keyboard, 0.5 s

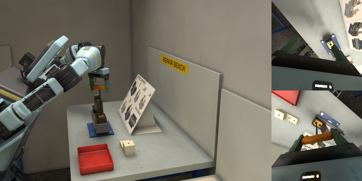R -206 405 1442, 0 100 1, -85 -1 53, 89. L -322 420 1737, 1 100 0, 86 0 -50, 110. Base. Camera 1546, -1 28 96, 100 2 0

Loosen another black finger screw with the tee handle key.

R> d1 e63 j1 x10
